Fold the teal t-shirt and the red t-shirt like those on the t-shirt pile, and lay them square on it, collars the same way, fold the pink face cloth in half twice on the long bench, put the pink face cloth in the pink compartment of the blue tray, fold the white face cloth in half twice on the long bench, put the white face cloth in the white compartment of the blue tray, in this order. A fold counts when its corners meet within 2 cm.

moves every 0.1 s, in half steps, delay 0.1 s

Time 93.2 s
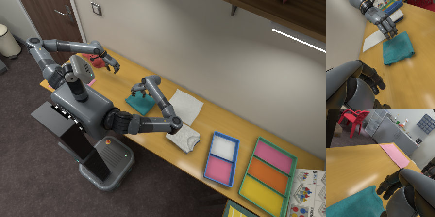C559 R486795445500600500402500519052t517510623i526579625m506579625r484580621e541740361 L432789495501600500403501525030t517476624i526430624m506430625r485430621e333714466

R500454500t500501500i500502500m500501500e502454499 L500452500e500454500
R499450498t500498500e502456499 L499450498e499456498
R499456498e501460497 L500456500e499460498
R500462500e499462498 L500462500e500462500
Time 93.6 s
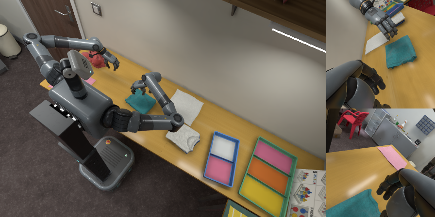C559 R486786445500600500402500518048t517515624i526579625m506579624r484580621e542731361 L432780495501600500403501525030t517476624i526430624m506430625r485430621e333705466

R501462502e500460500 L500462500e500460500
R501468502e500464500 L500470500e501464502
Re499478498 L500484500e501478502
hold
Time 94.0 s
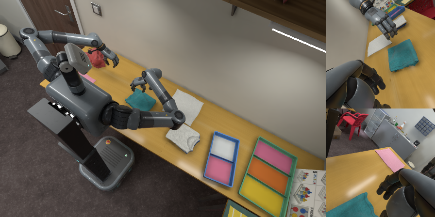C559 R487778446500600500402500519048t517515624i526579625m506579624r484580621e542723361 L432772495501600500403501525030t517476624i526430624m506430625r485430621e333697466

hold
L500500500
hold
R499498498
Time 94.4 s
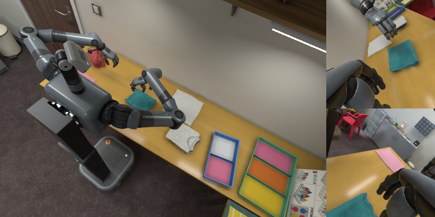C559 R487778446500600500402500518048t517515624i526579625m506579624r484580621e541722361 L432772495501600500403501525030t517476624i526430624m506430625r485430621e333696466

B491500500
B477500500
L496496495502500499500 B467500501
B467500501
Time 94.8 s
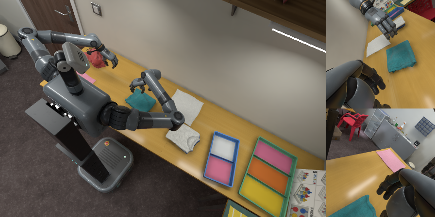C559 R484778442499600500402500519048t517515624i526579625m506579624r484580621e539722358 L429773492500600500403500525030t517476624i526430624m506430625r485430621e331696463

B478500501
B492500499
B500500494
B501500485
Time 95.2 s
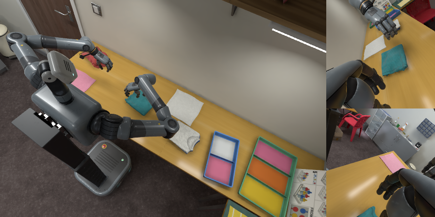C559 R478777433500600501402500518048t517515624i526579625m506579624r484580621e534722350 L423771483501600501403501525030t517476624i526430624m506430625r485430621e325696454

B501500476
L498494490 B500500468
R496494489 B500500462
B500500456
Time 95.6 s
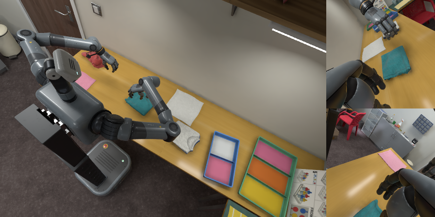C559 R485777428500600500403500526048t517515624i526579625m506579624r484580621e534722343 L434772482501600501405501532030t517476624i526430624m506430625r485430621e332696460

R506502504500502500500 B500500450
B500500444
L501500497 B500500438
R498498494 B500500433
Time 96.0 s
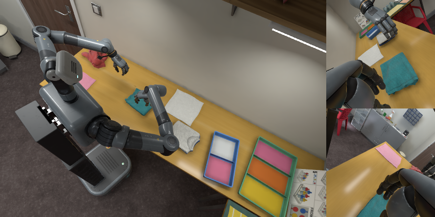C559 R496778416500600500409500541048t517515624i526579625m506579624r484580621e531722324 L454772478501600500411501546030t517476624i526430624m506430625r485430621e348696470

B500500428
B500500425
L503500501 B500500421
B500500418
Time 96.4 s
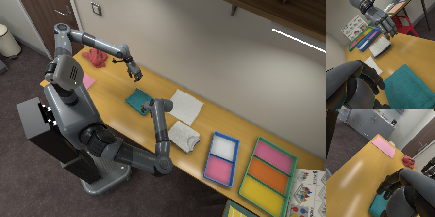C559 R507777395500600500420500560048t517515624i526579625m506579624r484580621e522722299 L480772464501600500423501564030t517476624i526430624m506430625r485430621e374696479

R499500498 B500500416
B500500415
B500500414
B500500414
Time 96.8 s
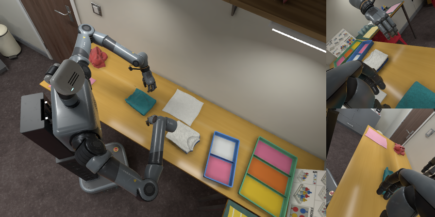C559 R515777369500600500437500578048t517515624i526579625m506579624r484580621e506722272 L505772442501600500441501581030t517476624i526430624m506430625r485430621e406696484

B500500415
B500500417
B500500419
B500500422
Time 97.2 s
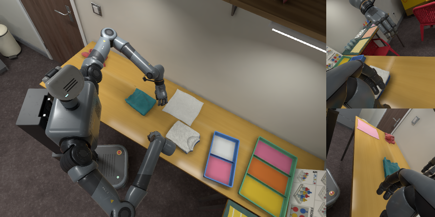C559 R516777342500600500458500591048t517515624i526579625m506579624r484580621e483722250 L525772415501600500463501593030t517476624i526430624m506430625r485430621e439696480

B500500425
B500500429
B500500434
B500500440
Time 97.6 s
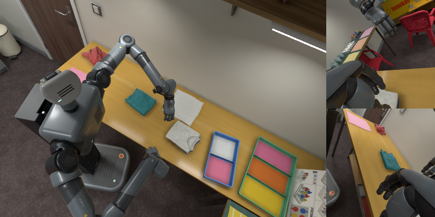C559 R511777318500600500479500598048t517515624i526579625m506579624r484580621e458722236 L535772388501600500485501599030t517476624i526430624m506430625r485430621e467696469

L499500503 B500500446
B500500452
B500500459
B500500466
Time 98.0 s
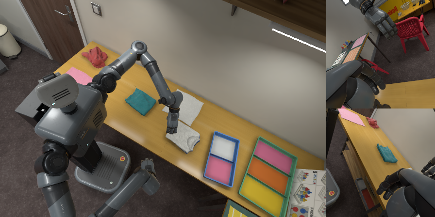C559 R504777303501600500495500600048t517515624i526579625m506579624r484580621e438722229 L539772368501600499500501600030t517476624i526430624m506430625r485430621e485696458

R501500502 B500500473
B500500480
L501500502 B500500488
R501498502 L499500504 B501500495
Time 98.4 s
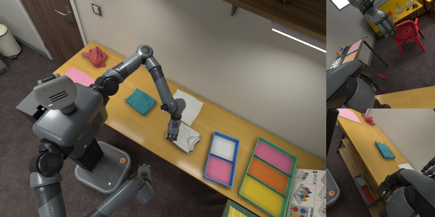C559 R501777296501600500502500600048t517515624i526579625m506579624r484580621e427722227 L540772358501600499508501600030t517476624i526430624m506430625r485430621e494696451

B506500499
B516500501
B528500501
L509504495 B539500501
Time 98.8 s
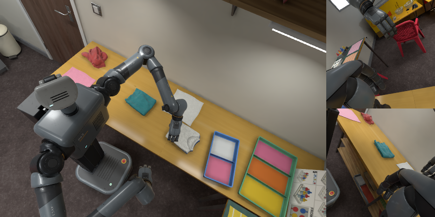C559 R503777294501600500502500600048t517515624i526579625m506579624r484580621e429722226 L543771357501600499508501600030t517476624i526430624m506430625r485430621e498696449

B548500501
B555500501
B561500501
B564500501
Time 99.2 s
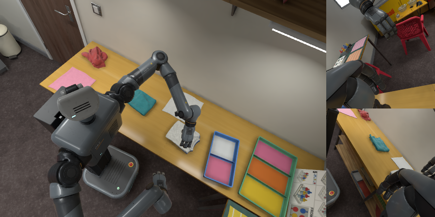C559 R524777285501600500502500600048t517515624i526579625m506579624r484580621e447722218 L564772348501600499508501600030t517476624i526430624m506430625r485430621e515696441

B564500501
B563500501
B560500501
B554500501
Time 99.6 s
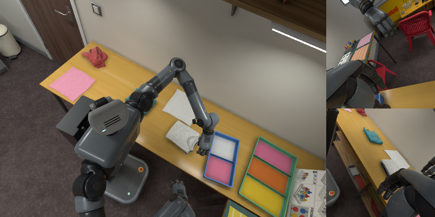C559 R550777274500600500502500600048t517515624i526579625m506579624r484580621e473722207 L589772337501600499508501600030t517476624i526430624m506430625r485430621e540696430

B545500501
B536500500
B525500500
B514500500
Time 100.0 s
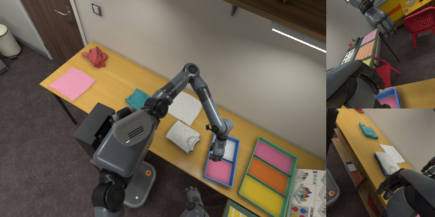C559 R567778267500600500502500600048t517515624i526579625m506579624r484580621e491722199 L606772330500600499508501600030t517476624i526430624m506430625r485430621e558696422

B504500502
B500500509
B499500519
R501500502500498500500 L499500503 B500500531
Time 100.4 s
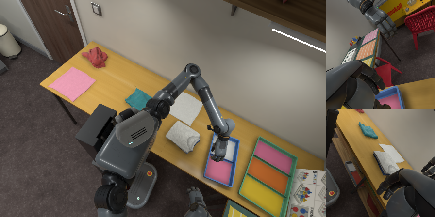C559 R569777267501600500500500600048t517515624i526579625m506579624r484580621e495722197 L607772331501600499506501600030t517476624i526430624m506430625r485430621e561696422

R505502502 L503502503 B500500541
B500500550
B500500557
R497498503 L497498503 B500500563
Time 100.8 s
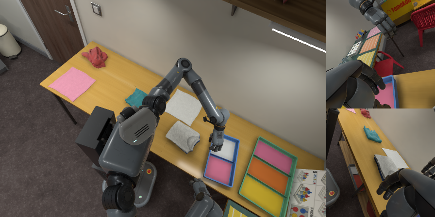C559 R576778280500600500487500599048t517515624i526579625m506579624r484580621e510722201 L606772348501600499493501600030t517476624i526430624m506430625r485430621e549696431

B500500569
B500500575
L501500502 B500500579
B500500581
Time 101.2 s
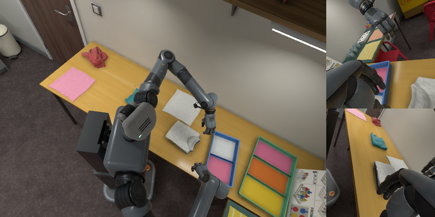C559 R582777302500600500466500594048t517515624i526579625m506579624r484580621e533722210 L597772375501600500473501596030t517476624i526430624m506430625r485430621e526696444

B500500582
B500500582
B500500581
B500500578
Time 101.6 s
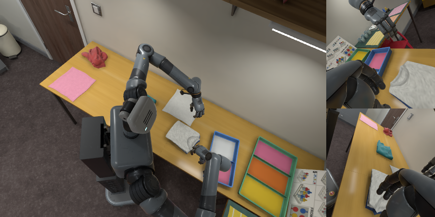C559 R583777329500600500445500583048t517515624i526579625m506579624r484580621e559722228 L581772403501600500450501587030t517476624i526430624m506430625r485430621e495696452

B500500574
B500500568
B500500561
B500500554
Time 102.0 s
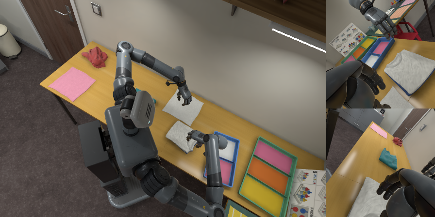C559 R580777352500600500428500570048t517515624i526579625m506579624r484580621e577722249 L561772424501600500433501574030t517476624i526430624m506430625r485430621e466696453

L501500497 B500500546
B500500536
R501500497 B500500526
L501498497 B500500516
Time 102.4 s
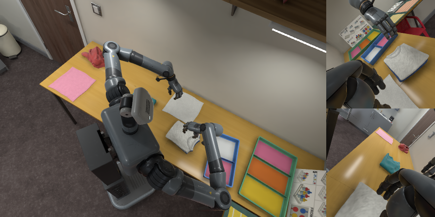C559 R575777365500600500420500560048t517515624i526579625m506579624r484580621e587722264 L547772434501600500424501565030t517476624i526430624m506430625r485430621e447696451

L503498497 B500500507
R501500497
R501500497
hold
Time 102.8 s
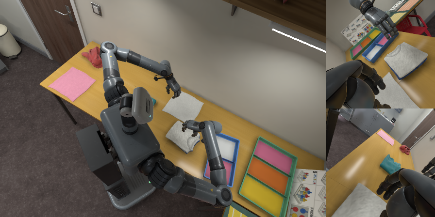C559 R574777367500600500419500558048t517515624i526579625m506579624r484580621e588722267 L545772435501600500423501563030t517476624i526430624m506430625r485430621e444696450

hold
hold
R490502508m500499500r500499500 L496504501
R478504516t500501500i500498500m500498500r500498500 L492508503
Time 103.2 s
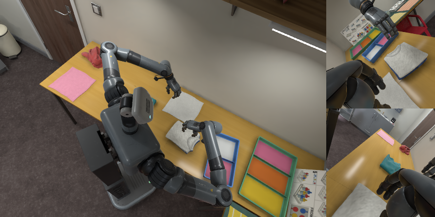C559 R574777367500600500419500558048t517515624i526579625m506579624r484580621e588722267 L546772435501600500423501564030t517476624i526430624m506430625r485430621e444696450

R462508529501500502500t500505500m500499500 L485514506501500502500
R447512541503502503500t500502500m500498500r500498500 L479522508503498503500
R434516552t500505500i500497500r500498500 L476528511503498503500
R427520557503502503500t501512498i499493499m500496499r500497500 L474530512
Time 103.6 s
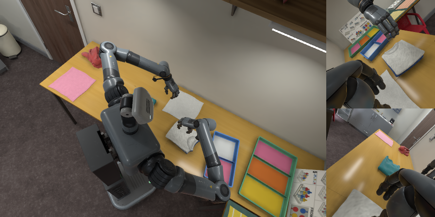C559 R565780374499600501419498559043t517517624i526577625m506577624r485577621e588725272 L542776436500600502422499563030t517476624i526430624m506430625r485430621e443696450

R425522562t500501500i500499500m500500501 L473532512501500504500
R423524564503502503500t500507499i500496500m500497500r500497500 L471534513504498505500
R421522563503502503500t499496501i500500501m500499501 L471534513
R420522559503502503500t500502500i500499500m500499500r500497500 L469536509503498503500
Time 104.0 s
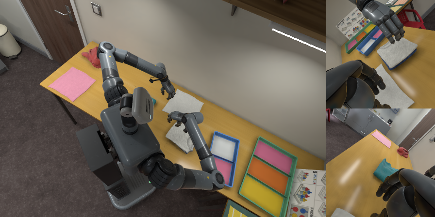C559 R548785387496600503420496560033t517524623i526573624m506575625r485574621e587732285 L536783439497600503422496562030t517476624i526430624m506430625r485430621e440696449

R421524559503500503500t500508498i500495499m500497499e481524564 L471536508
R425526557503500503500t500499500i500498500m500497500r500498500 L471536508501500504500
R428526558503502503500t500499500i500499500m500499500 L472536510
R429528556t500502500i500498500m500499500r500499500 L474538510503500501500
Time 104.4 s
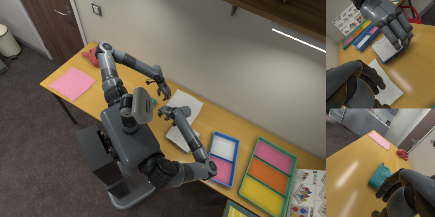C559 R531790400494600504420493560028t517526623i526570624m506572624r485572621e583738299 L530791441495600505422493562030t517476624i526430624m506430625r485430621e439696448

R434528552t500498501i500501500m500499500 L479534506503498501500
R440526545504500501500i500501500 L484532502
R448528538 L488530502
R455532534 L491528503
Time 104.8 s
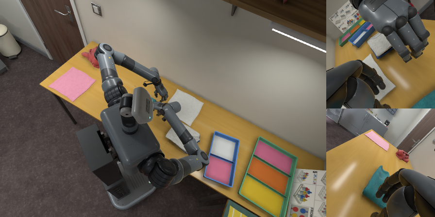C559 R517796411493600505420492560030t517524624i526570624m506571624r485571621e575743312 L525798442494600505421492561030t517476624i526430624m506430625r485430621e438698448

R460534530 L488528502
R461536527 L488526502
R464532524 L490524502
R468526518 L492522501
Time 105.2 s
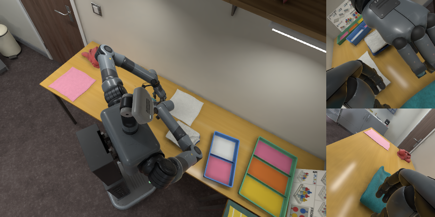C559 R509803417493600505420491560031t517524624i526570624m506571624r485571621e567746320 L523804443494600506421492561030t517476624i526430624m506430625r485430621e438701448

R479518512 L494518500
R489512510 L497510499
L500504500
R498502501
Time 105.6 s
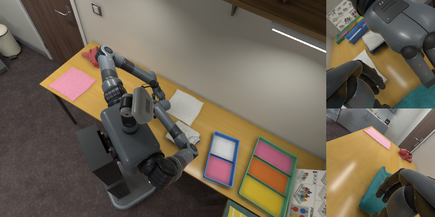C559 R505807420493600506421491560031t517524624i526570624m506571624r485571621e563748323 L522807443494600505421492561030t517476624i526430624m506430625r485430621e438703448

hold
hold
R495508504 L495508504
R489516506 L490518508
R486524509 L489528510
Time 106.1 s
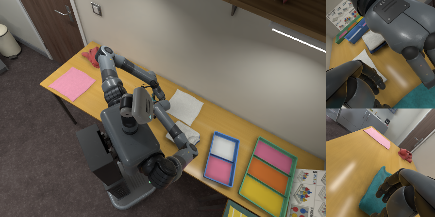C559 R504808420493600506421491560031t517524624i526570624m506571624r485571621e562748324 L522808444494600506421492561030t517476624i526430624m506430625r485430621e438703448

R488530509 L489530510
R493530505 L493528505
R501526502 L498522501
R502524499 L500520500
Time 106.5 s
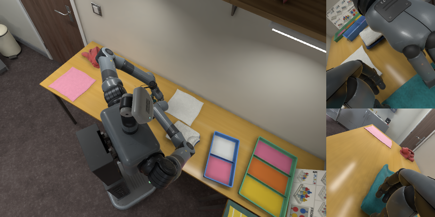C559 R502814422493600506421491560031t517524624i526570624m506571624r485571621e558749326 L520814446494600505421492561030t517476624i526430624m506430625r485430621e438706448

R502526499 L500522500
R501522497 L498520501
R499518498 L500518500e507508502
R500514500e499496504 L500512500e510504503
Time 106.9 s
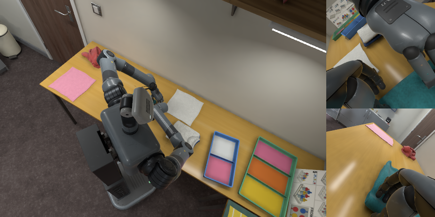C559 R502819422493600506420491560031t517524624i526571624m506571624r485571621e556751326 L520818446494600505421492561030t517476624i526430624m506430625r485430621e439710448

R500512500t500502500i500498500m500497500r500498500e503488509 L501508502t500498500i500502500m500502500r500501500
Rt500504499i500499500m500500501r500495500e504488511 L497506503t500495499i500501500m500501500r500505500
R501508502t501512498i500496500m500498500 L495506504t501489498i500504499m500502499
R499508503t500502500m500497501e504490511 L495504504t500497500i500503500m500503500r500502500
